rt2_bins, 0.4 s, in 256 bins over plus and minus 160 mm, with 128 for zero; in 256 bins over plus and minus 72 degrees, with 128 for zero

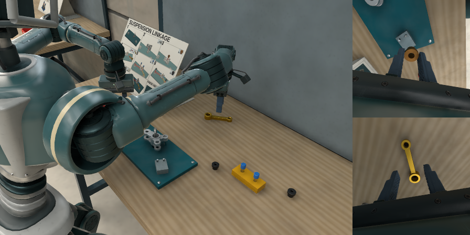R 624 -212 69, 0 0 -100, -92 -38 0, 48. L 340 33 114, 0 0 -100, -67 74 0, 27. Base. Camera -222 -638 687, 65 49 -59, 60 -80 -1

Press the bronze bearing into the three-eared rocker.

0 128 128 128 128 128 128 144 131 74 137 128 128 132 254 128 128 128
